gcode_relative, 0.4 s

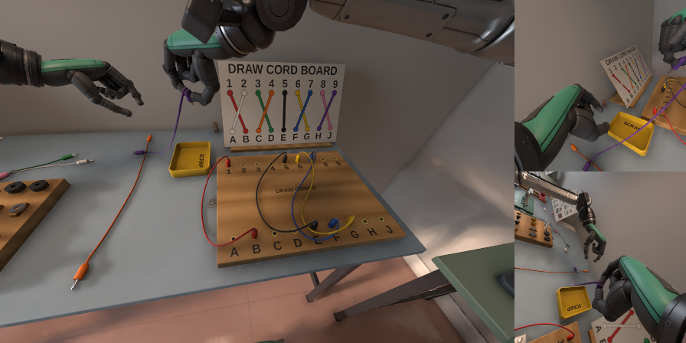R 560 37 1037, 27 23 -93, 58 74 35, 2, tips 18 34 106, 18 57 109, 7 45 63, -10 42 56, -22 42 51. L 663 188 983, -2 -57 -82, -74 56 -37, 12, tips 15 -28 124, 15 -66 125, 6 -43 74, -10 -40 66, -21 -39 59. Base. Camera 214 -18 1165, 71 -18 -69, -19 -98 6

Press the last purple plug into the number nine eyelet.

T1 G91 G1 X-3.8 Y-6.7 Z-7.3 A0.5 B17.9 C-10.9 S0.0
T2 G91 G1 X37.0 Y54.0 Z-51.6 A19.7 B0.0 C10.0 S11.9
